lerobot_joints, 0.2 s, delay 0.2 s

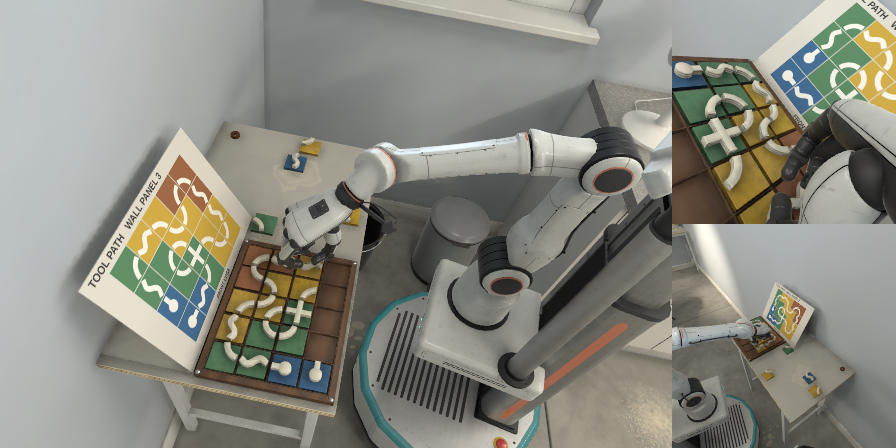R joints -13 -14 125 22 43 -61, 496 197 61, 4 5 -100, 75 66 6, 6, tips 25 46 153, 25 85 156, 9 61 105, -14 57 93, -30 55 84. Torso joints 281. Base. Camera 312 756 930, 14 -62 -77, -93 -35 11
{"j1.pos": -12.9, "j2.pos": -13.9, "j3.pos": 125.1, "j4.pos": 21.9, "j5.pos": 42.7, "j6.pos": -60.7, "grip.pos": 4, "thumb_x.pos": 24.7, "thumb_y.pos": 46.2, "thumb_z.pos": 153.5, "index_x.pos": 25.4, "index_y.pos": 85.4, "index_z.pos": 156.2, "middle_x.pos": 8.9, "middle_y.pos": 61.3, "middle_z.pos": 104.7, "ring_x.pos": -14.0, "ring_y.pos": 57.3, "ring_z.pos": 93.2, "little_x.pos": -29.9, "little_y.pos": 55.4, "little_z.pos": 83.9, "t1.pos": 281.2, "forward.pos": 0.0, "left.pos": 0.0, "turn_left.pos": 0.0}

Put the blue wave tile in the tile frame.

{"j1.pos": 4.2, "j2.pos": -5.4, "j3.pos": 117.0, "j4.pos": 26.8, "j5.pos": 55.2, "j6.pos": -86.0, "grip.pos": 4, "thumb_x.pos": 24.7, "thumb_y.pos": 47.1, "thumb_z.pos": 154.5, "index_x.pos": 25.4, "index_y.pos": 86.9, "index_z.pos": 156.7, "middle_x.pos": 8.9, "middle_y.pos": 61.4, "middle_z.pos": 106.0, "ring_x.pos": -14.0, "ring_y.pos": 57.4, "ring_z.pos": 93.5, "little_x.pos": -29.9, "little_y.pos": 55.8, "little_z.pos": 84.4, "t1.pos": 281.2, "forward.pos": 0.2, "left.pos": 0.0, "turn_left.pos": 0.0}
